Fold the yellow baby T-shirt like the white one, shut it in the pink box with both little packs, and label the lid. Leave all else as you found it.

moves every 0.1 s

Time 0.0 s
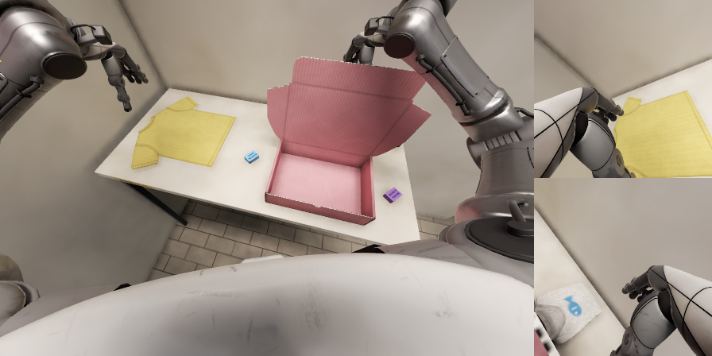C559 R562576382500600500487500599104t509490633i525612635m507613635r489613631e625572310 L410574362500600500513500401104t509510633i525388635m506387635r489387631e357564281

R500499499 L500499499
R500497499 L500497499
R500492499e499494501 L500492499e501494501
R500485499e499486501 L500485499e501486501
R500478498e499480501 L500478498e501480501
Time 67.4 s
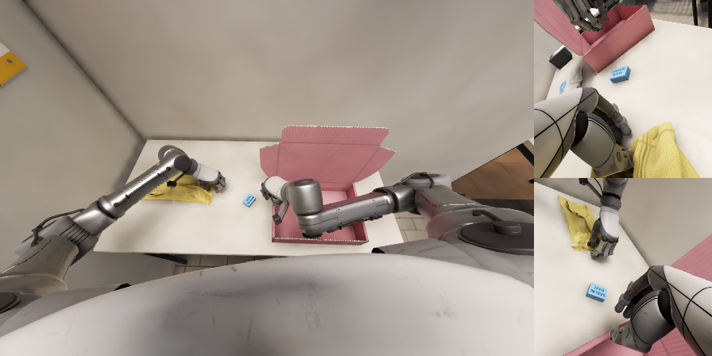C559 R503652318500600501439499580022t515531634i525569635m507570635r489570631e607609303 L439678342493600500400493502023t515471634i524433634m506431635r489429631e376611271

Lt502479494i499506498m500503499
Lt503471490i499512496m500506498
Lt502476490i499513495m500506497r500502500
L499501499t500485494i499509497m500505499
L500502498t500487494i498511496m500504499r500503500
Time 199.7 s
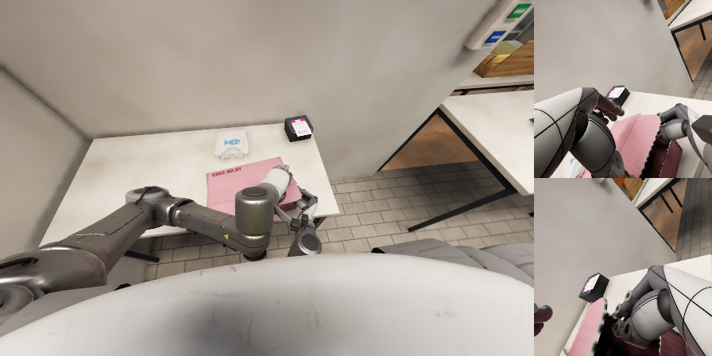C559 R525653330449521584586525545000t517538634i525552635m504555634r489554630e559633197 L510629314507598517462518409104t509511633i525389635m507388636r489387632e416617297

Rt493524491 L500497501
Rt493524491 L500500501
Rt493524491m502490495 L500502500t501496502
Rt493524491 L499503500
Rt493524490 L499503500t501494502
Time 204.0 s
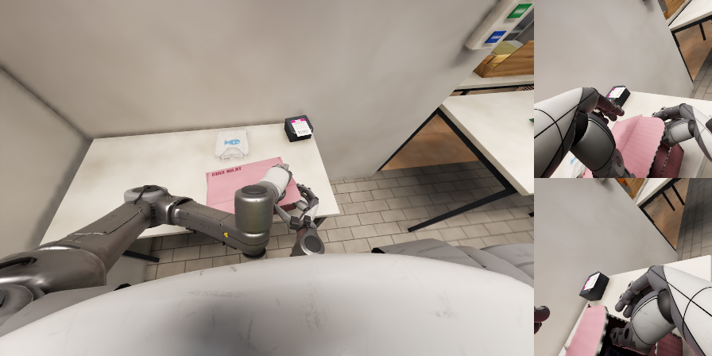C559 R525652328447521582584525548024t515530634i525571635m507571635r489571631e561632195 L510629315507598517462518409104t509511633i525389635m507388636r489387632e416616297

R507494488500494500500e516493490
R508494490500494500500e520494493 Lt500497501
R509494493501494500500
R513493496502494499500 Lt500497501
R519492498502494497500t500498500i500501500m500502500r500502500
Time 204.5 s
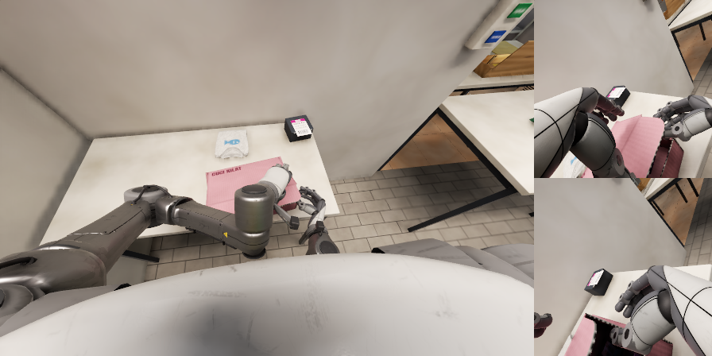C559 R528650324439521577579525556024t515531634i525571635m507570635r489571631e571629192 L510629315507598517462518409104t509511633i525389635m507388636r489387632e416616297

R526491500502494496500i500502500m500503500r500503500e524493497
R531490501503494495500i500501500m500502500r500501500e516492494 Lt501496501
R532489505505493493500t499496500i500504500m500504500r500504500e511494496
R531488508507492490500t500499500i500501500m500501500r500501500e510497501
R532487513508491488500t499496500i500504500m500504500r500504500e516500508
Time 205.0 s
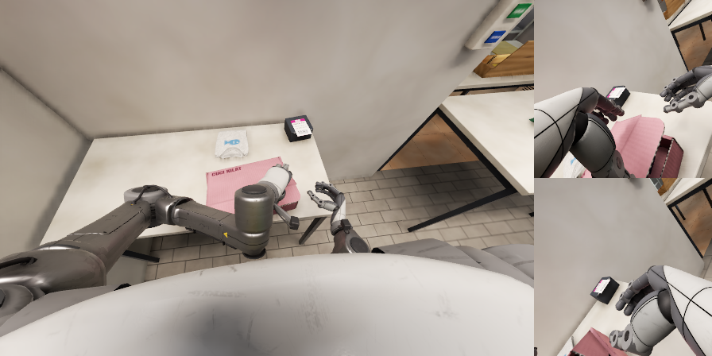C559 R542645325432523570573514567031t515527634i525574635m507574635r489575631e581626191 L510629315507598517462518409104t509509633i525389635m507388636r489387632e416616297

R532487517507491488500t499496500i500504500m500504500r500504500e522502514
R522490513505494492500e517502512
R509495505e506501505
Re498501501
hold
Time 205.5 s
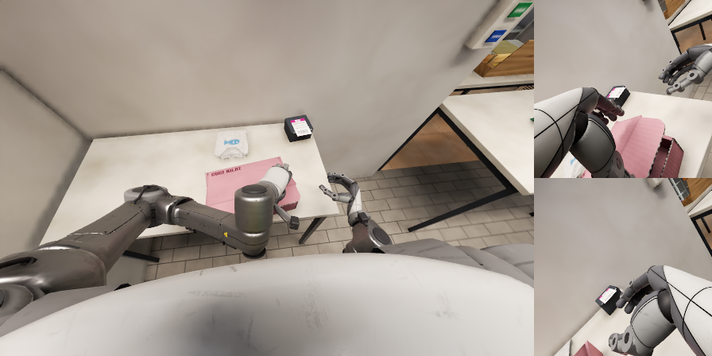C559 R553641330428526564566498575039t514523634i525578635m507579635r489579631e588626194 L509629315507598517462518409104t509509633i525389635m507388636r489387632e415616297

Lt500497501
hold
R499500499
R498500499
R498500499
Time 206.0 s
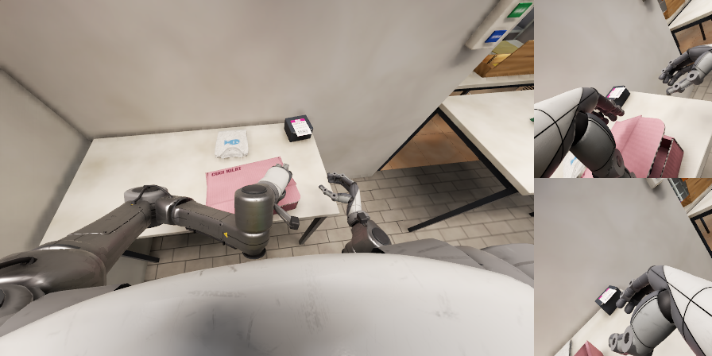C559 R553641330429526565567498574039t514523634i525578635m507579635r489579631e587626194 L510629315507598517462518409104t509508634i525389635m507388636r489387632e415616297

hold
hold
R502495507503494496500i500501500
R505492515505489491500t500499500m500501500r500501500 Lt500499500
R507491519505486489500t499496500i500504500m500504500r500504500
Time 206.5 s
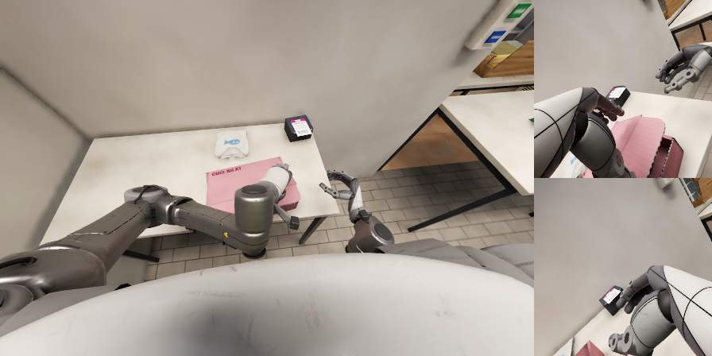C559 R553640332426527562563494578040t514523634i525579635m507579635r489579631e594626199 L510628315507598517462518409103t509507634i525389635m507388636r489387632e416616297

R506491519505486490500t500498500i500501500m500501500r500502500
R504491518505486490500t499496500i500504500m500504500r500504500 Lt500499500
R502491517505486490500t500499500i500501500m500501500r500501500
R501492517505486490500t499496500i500505500m500505500r500504500
R501492517506486490500t500499500i500501500m500501500r500501500
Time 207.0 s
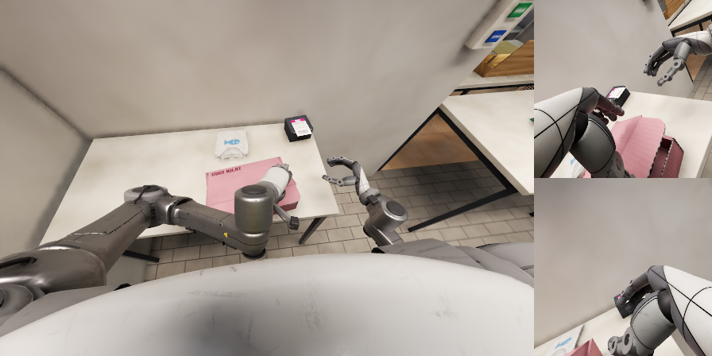C559 R555636342418538543536475590048t513519634i525583635m507583635r489584631e613622216 L509629315507598517462518409104t509508633i525389635m507388636r489387632e415616297

R501493517506486490500t499496500i500504500m500504500r500504500
R500494516505487490500t500499500i500501500m500501500r500501500 Lt500498500
R499494516505487490500t499496500i500504500m500504500r500504500
R498495516505486490500t500499500i500501500m500501500r500501500 Lt500497500
R498495517505486490500t499496500i500504500m500504500r500504500
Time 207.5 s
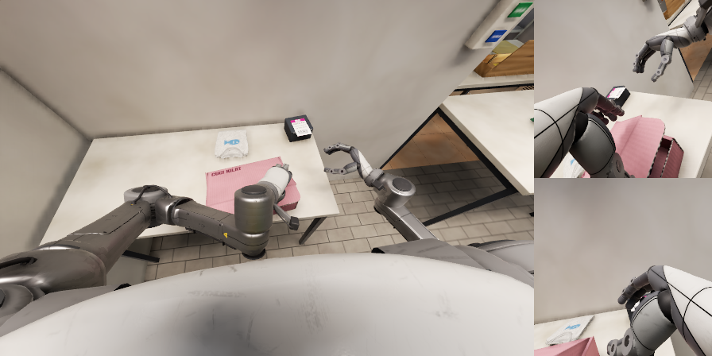C559 R555634351417549527507462592057t513515634i525587635m507588635r489588631e623618234 L509629315507598517462518409103t509508633i525389635m507388636r489387632e415616297

R497495517505486490500t500499500i500501500m500501500r500501500
R497496516505487490500t499496500i500504500m500504500r500504500
R497496516505487490500t500498500i500501500m500501500r500501500
R497497516505486490500t499495500i500504500m500504500r500504500
R496497516506486490500t500498500i500501500m500501500r500501500
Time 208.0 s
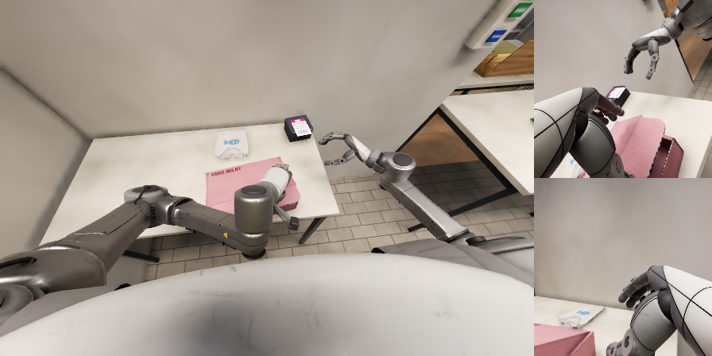C559 R554633359422562511477455587064t512511634i525591635m507591635r489591631e628613252 L509629315507598517462518409102t509506633i525389635m507388636r489387632e415616297

R494498516506486489500t499496500i500504500m500504500r500505500
R491498517505486489500t500498500i500502500m500502500r500502500e499491539
R489499518505487490500t499495500i500505500m500505500r500505500
R486499518505487490500t500498500i500502500m499502500r500502500
R484500518505486490500t499496500i500505500m499504500r500505500
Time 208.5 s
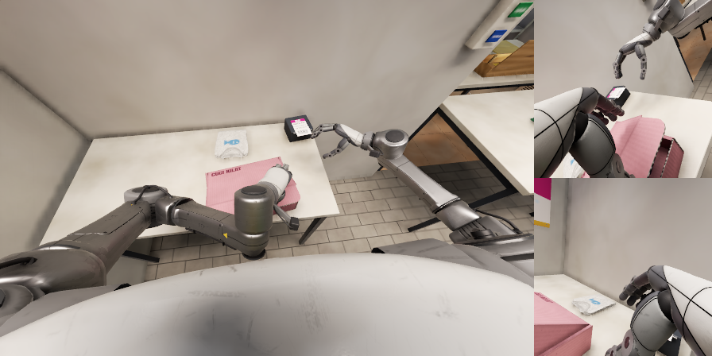C559 R550634368433574500449454573074t511506634i525596636m507596635r489597631e627609272 L509629315507598517462518409102t509506633i525389635m507388636r489387632e415616296

R482500518505486489500i500503500r500502500
R480501517506487490500t499495500i500505500m500506500r500505500
R479501516506487490500t500497500i500502500m500503500r500502500
R477502515505487490500t499495499i500505500m500505500r500505500
R476502514505486489500t499493499i500507500m500507500r500507500
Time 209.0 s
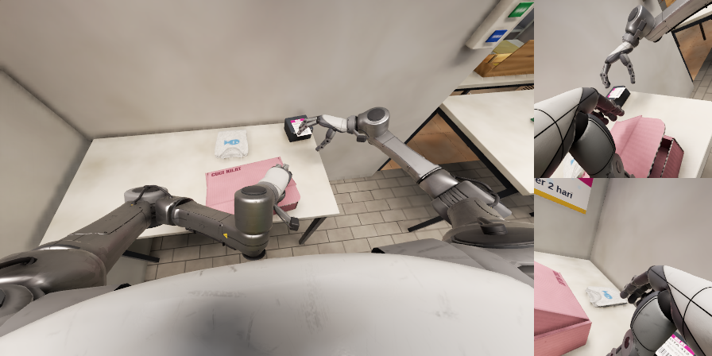C559 R540636377449585493425460553085t510500634i525601636m506602635r489602632e621604292 L509629315507598517462518409102t509506633i525389635m507388636r489387632e415616296

R475503513506486489500t499491499i500508500m500510500r500509500
R474504511506486490500t499492499i500508499m500508500r500508500
R473504509506487490500r500505500
R473504507506487490500
R472504505505487490500t500499500
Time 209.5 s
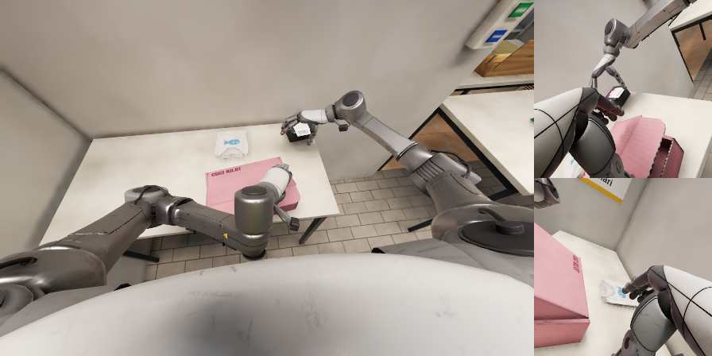C559 R528639383467594491409471528104t509490633i525612635m506612635r488613632e610598309 L509629314507598517462518409102t509506633i525389635m507388636r489387632e416616296

R472504502505487490500
R471505499505487490500
R469506497505488491500
R463508494505489492500
R456510491504490493500
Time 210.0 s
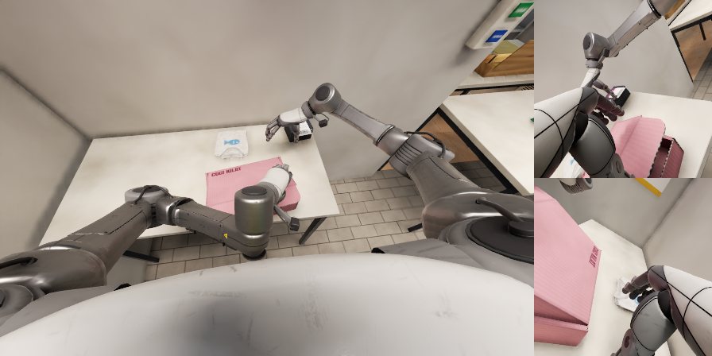C559 R513644383485599494401485505104t509490633i525612635m506612635r488613632e597594321 L510629314507598517462518409102t509506633i525389635m507388636r489387632e416617296

R451512488504491493500
R450513487504492494500e460504515
R455514488504491494500
R464516489503492494500
R477516491503494495500
